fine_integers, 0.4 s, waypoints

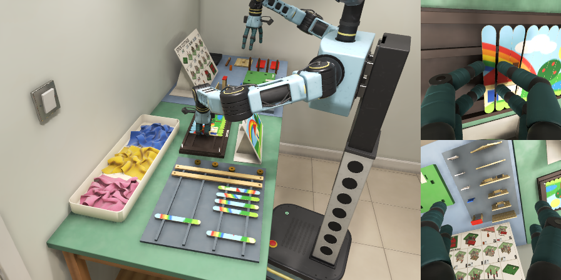R 495 -252 321, 0 0 -100, 0 100 0, 112, tips 19 -66 131, 19 66 131, -19 66 131, -19 -66 131. L 518 178 40, 9 -26 -96, 32 -91 28, 15, tips 19 15 131, 19 -15 131, -19 -15 131, -19 15 131. Base. Camera -69 1231 798, 39 -74 -56, -88 -48 2
49530,-25238,32070,-6,-31396,5,11170,1858,-6585,13116,1857,6569,13122,-1857,6569,13122,-1857,-6569,13122,51782,17810,3983,28261,4783,702,1472,1873,1549,13094,1857,-1543,13098,-1857,-1535,13106,-1857,1518,13105,0,0,0

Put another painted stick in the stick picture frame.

49510,-25268,32072,-7,-31400,-7,11170,1858,-6583,13116,1857,6567,13123,-1857,6567,13123,-1857,-6566,13123,51884,17533,4392,28230,4756,715,1490,1872,1557,13093,1857,-1568,13141,-1857,-1532,13111,-1857,1564,13119,14,5,-1
